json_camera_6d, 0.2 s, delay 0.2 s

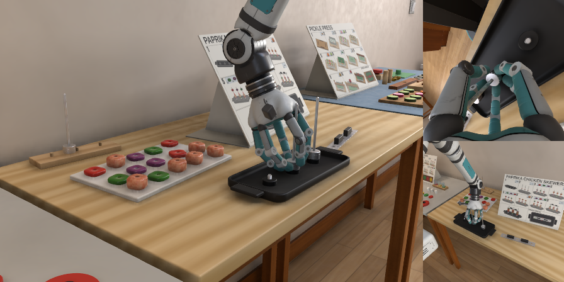R 165 40 926, 39 92 8, -42 10 90, 30, tips 0 -24 146, 20 -11 147, 21 14 145, -7 19 143, -22 -3 145. Base. Camera 334, 0 -96 -29
{"arm": {"position": [0.165, 0.040, 0.926], "rotation": [-0.818, 0.390, -0.422, -0.418, 0.102, 0.903], "gripper": 0.030, "thumb": [0.000, -0.024, 0.146], "index": [0.020, -0.011, 0.147], "middle": [0.021, 0.014, 0.145], "ring": [-0.007, 0.019, 0.143], "little": [-0.022, -0.003, 0.145]}, "base": [0.000, 0.000, 0.000]}

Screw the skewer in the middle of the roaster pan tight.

{"arm": {"position": [0.165, 0.041, 0.927], "rotation": [-0.822, 0.389, -0.415, -0.410, 0.101, 0.906], "gripper": 0.046, "thumb": [0.000, -0.031, 0.146], "index": [0.029, -0.010, 0.147], "middle": [0.018, 0.025, 0.147], "ring": [-0.018, 0.025, 0.147], "little": [-0.029, -0.009, 0.146]}, "base": [0.000, 0.000, 0.000]}
